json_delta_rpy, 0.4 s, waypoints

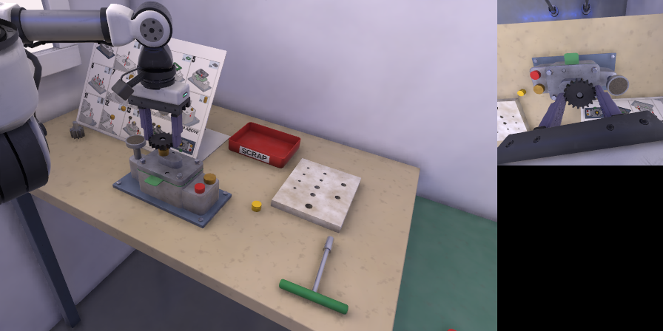R 592 84 143, 0 0 -100, -18 98 0, 55. Base. Camera 124 -336 517, 74 34 -58, 46 -88 7

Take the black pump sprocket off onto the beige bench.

{"arm": {"position": {"x": -0.5, "y": 0.1, "z": 11.0}, "grip": 0.41}}
